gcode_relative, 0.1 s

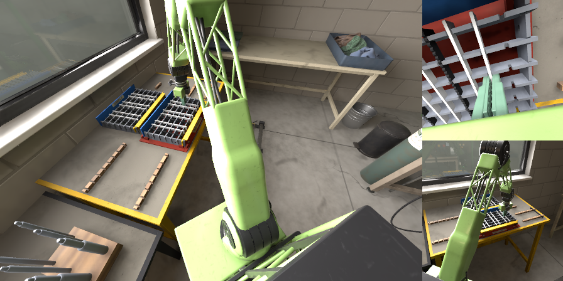R 793 -55 39, 1 0 -100, 73 -68 1, 3. Base. Camera 9 159 627, 58 -30 -76, -46 -89 0

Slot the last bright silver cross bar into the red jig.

G91 G1 X0.0 Y0.1 Z0.0 A-0.4 B0.1 C-0.1 S17.8
